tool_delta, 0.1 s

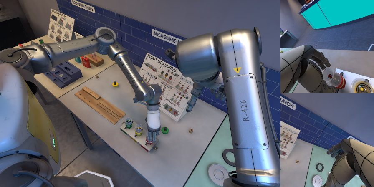R 202 391 355, 0 100 0, 87 0 49, 104, tips 9 -10 133, 25 112 135, 7 113 135, -11 113 131. L 58 780 461, -1 100 1, -12 -1 99, 51, tips 13 -17 134, 25 -85 136, 7 -85 135, -11 -43 71. Base. Camera 892, 0 72 70, 100 -1 0

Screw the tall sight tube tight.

R500500500t500500500 L502499500501499492501t500500500i500500500m500500500r500500500 B500500500
